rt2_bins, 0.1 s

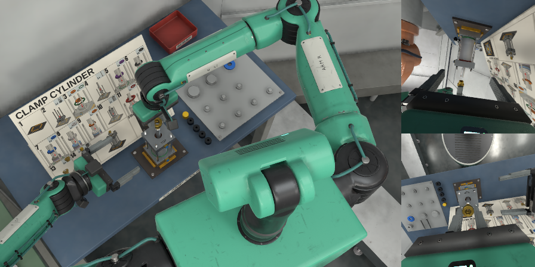R 480 16 217, 0 0 -100, -21 98 0, 27. L 463 135 138, 26 -94 -21, 96 26 0, 110. Base. Camera -90 230 1436, 36 -22 -91, -46 -89 4

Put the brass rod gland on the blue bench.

0 129 125 128 128 128 128 206 128 128 128 128 128 128 0 128 128 128
